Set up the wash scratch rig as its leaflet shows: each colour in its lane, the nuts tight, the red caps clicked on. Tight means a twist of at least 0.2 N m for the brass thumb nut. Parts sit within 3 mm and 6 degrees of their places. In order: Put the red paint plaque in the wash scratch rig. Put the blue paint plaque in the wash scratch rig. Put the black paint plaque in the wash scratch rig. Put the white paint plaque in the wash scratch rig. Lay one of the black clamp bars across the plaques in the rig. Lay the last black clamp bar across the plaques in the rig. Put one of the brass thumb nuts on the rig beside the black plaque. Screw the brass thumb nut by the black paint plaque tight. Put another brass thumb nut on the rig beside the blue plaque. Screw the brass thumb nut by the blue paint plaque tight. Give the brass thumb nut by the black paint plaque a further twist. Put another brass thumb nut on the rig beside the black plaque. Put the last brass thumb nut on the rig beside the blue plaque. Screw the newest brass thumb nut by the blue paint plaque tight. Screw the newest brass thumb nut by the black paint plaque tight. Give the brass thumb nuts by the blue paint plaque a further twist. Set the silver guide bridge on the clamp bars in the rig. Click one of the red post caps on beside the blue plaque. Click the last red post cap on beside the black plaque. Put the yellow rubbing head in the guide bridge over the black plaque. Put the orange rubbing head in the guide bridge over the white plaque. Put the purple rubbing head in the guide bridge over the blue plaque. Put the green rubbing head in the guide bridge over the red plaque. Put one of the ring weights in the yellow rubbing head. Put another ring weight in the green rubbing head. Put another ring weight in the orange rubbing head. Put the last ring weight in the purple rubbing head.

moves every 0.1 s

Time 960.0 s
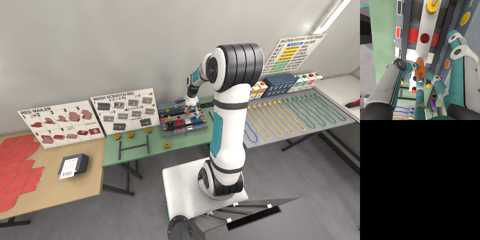C555 R516670393492600499548505587021t500483646i589471645m511515646r489515646l411471645e533542316 E486554

R499501499
R499501499501500500500
R499501499
R500501499501500499500
R500501499
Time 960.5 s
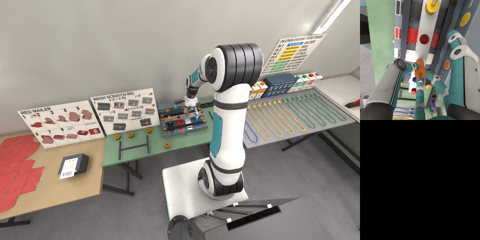C555 R515671393492600501548503587021t500483646i589471645m511515646r489515646l411471645e533542316 E486554

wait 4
R501499500
hold
hold
hold
Rt500517490m489485489r510486491l499500500
R501500500500500501500t500520488m488483487r512484489
